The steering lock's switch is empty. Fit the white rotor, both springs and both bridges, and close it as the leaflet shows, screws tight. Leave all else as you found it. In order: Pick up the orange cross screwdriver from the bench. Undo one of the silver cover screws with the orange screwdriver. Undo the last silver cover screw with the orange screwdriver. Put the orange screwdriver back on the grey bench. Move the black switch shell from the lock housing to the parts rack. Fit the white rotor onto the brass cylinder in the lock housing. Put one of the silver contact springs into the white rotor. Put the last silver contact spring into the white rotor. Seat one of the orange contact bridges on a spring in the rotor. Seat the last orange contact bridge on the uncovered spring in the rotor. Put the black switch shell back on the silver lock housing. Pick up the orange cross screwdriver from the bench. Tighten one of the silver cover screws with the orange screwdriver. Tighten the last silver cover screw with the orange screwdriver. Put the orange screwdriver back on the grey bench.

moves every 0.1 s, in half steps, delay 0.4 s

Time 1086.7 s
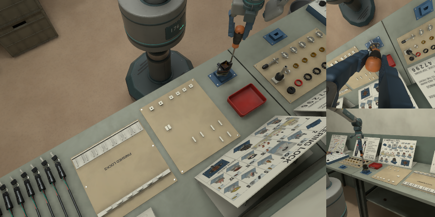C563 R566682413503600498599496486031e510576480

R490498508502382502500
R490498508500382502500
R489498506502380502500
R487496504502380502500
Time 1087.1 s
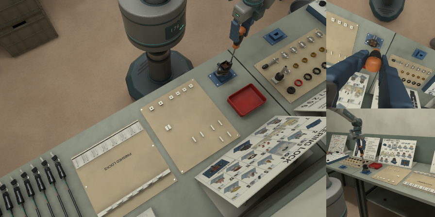C563 R566682415503600502573496568031e510576480

R488496500502382500500
R488496498502382500500
R491498496502382502500
R493498497500390502500
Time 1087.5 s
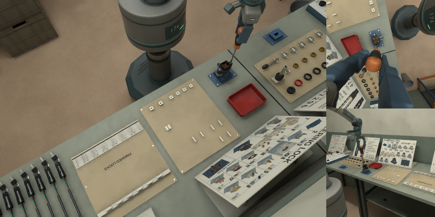C563 R564682416500600504492496600031e510576479

R494500499500430500500
R496502501500484500500
R501502504500546500500
R505502507498594500500
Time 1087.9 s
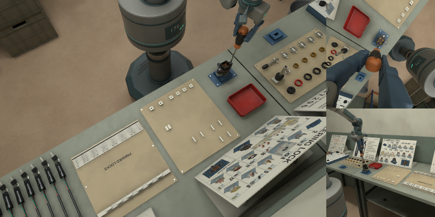C563 R562682415496600503418495557031e510576479

R507500507498616500500
R509500506498620500500
R510500502498620500500
R508500500498620500500
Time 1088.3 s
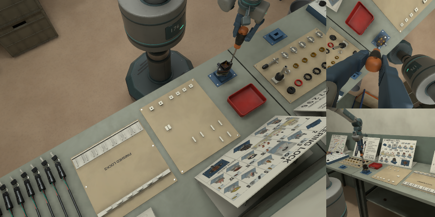C563 R562683415497600503421496561031e510576479

R509500498496618499500
R507500497496618499500
R505500495496620499500
R503500493498620500500
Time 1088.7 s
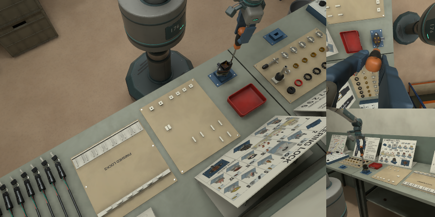C563 R564683416500600504498496600031e510576479

R502500490498620500500
R500500490496618499500
R498500491496618499500
R496500491496620499500
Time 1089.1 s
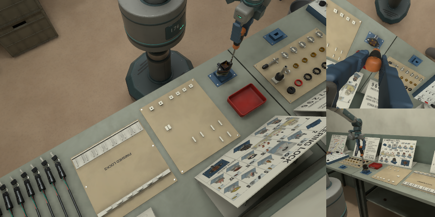C563 R566683415503600502577496564031e510576479

R491500492498620500500
R491500492498618500500
R489500496498618500500
R488500498498618502500
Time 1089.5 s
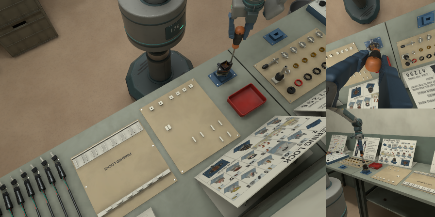C563 R567683413504600499598496480031e510576479

R488500500498620502500
R487500502498620502500
R487500506498618500500
R488500508498610500500
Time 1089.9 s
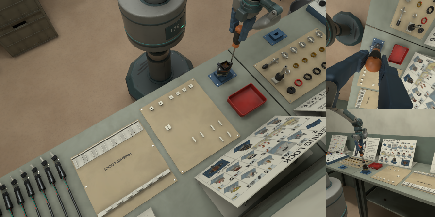C563 R565683411501600497546496411031e510576479

R493500505498570502500
hold
R498500502
hold
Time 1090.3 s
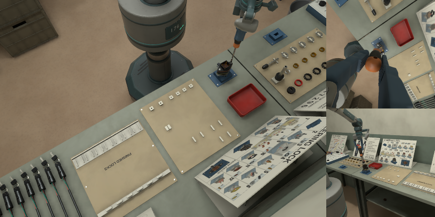C563 R563683411498600497460496408031e510576479

hold
R498498502
R498494502500492502500
R500494498500450502500
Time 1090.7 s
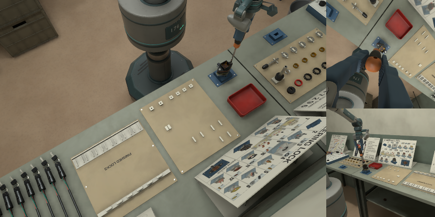C563 R562683412497600497442496418031e510576479

R505494497502406500500
R509496498502386500500
R510496500500382500500
R510498502500380500500
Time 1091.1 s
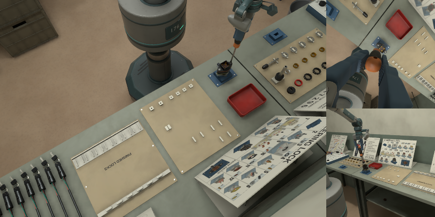C563 R562683411497600497448496415031e510576479

R507498503502380502500
R507498507502382502500
R504498509500382500500
R504498509500380500500
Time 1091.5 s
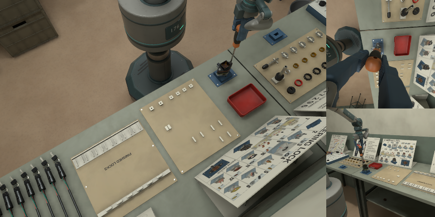C563 R564682411500600496530496405031e510576479

R502498511502380502500
R500498512502380502500
R498498512502382502500
R496498511502382502500
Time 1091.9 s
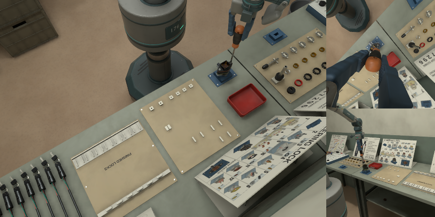C563 R566682412503600498593496464031e510576480

R494498511502380502500
R490498508502380500500
R491498506502382500500
R489498506500382502500
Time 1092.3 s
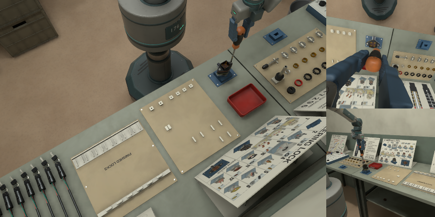C563 R566682414503600501587497550031e510576480

R489498504500382502500
R488498500500380500500
R488498498502380500500
R491496496500382502500
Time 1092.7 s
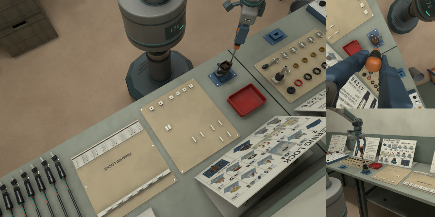C563 R565683416501600504515496599031e510576479

R493496497500390502500
R494500497500430500500
R498504500500484500500
R501502504498546500500
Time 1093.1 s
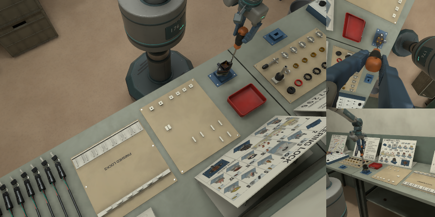C563 R562683415498600504432496573031e510576479

R505500507498594500500
R507500507498616500500
R507500505498620500500
R507500503496620499500
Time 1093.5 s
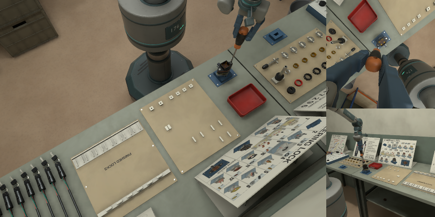C563 R562683415496600503411496545031e510576479

R508500500496620499500
R509500498498620500500
R507500495498620500500
R505500495496620499500
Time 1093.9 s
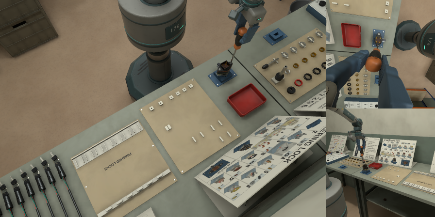C563 R564683416499600504475496597031e510577479

R503500493496620499500
R502500490496620499500
R500500490496620499500
R498500491496620499500
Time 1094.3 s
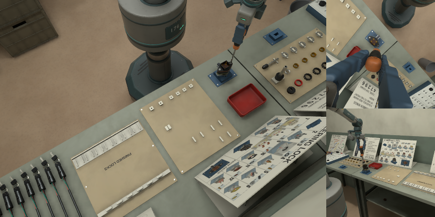C563 R566683415502600503560496580031e510577479

R496500491496620499500
R493500493496618499500
R491500492498618500500
R489500494498620500500
